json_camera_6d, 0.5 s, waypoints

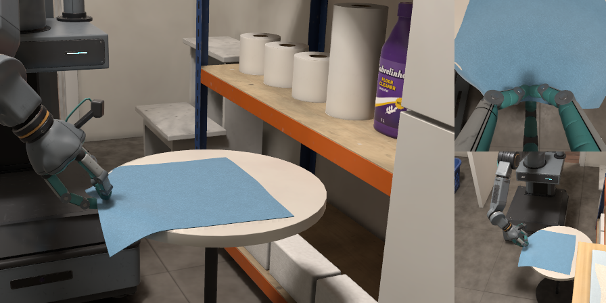R -207 69 1072, 53 68 51, 1 59 -80, 3, tips 0 -8 146, 6 2 145, -12 8 148. Camera 896, 3 -95 -32
{"arm": {"position": [-0.207, 0.069, 1.072], "rotation": [0.848, -0.429, -0.311, 0.006, 0.594, -0.805], "gripper": 0.003, "thumb": [0.000, -0.008, 0.146], "index": [0.006, 0.002, 0.145], "middle": [-0.012, 0.008, 0.148]}}

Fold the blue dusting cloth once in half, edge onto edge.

{"arm": {"position": [-0.171, -0.003, 1.057], "rotation": [0.968, -0.248, 0.043, 0.141, 0.395, -0.908], "gripper": 0.000, "thumb": [0.000, -0.003, 0.144], "index": [0.002, 0.001, 0.143], "middle": [0.000, 0.000, 0.141]}}
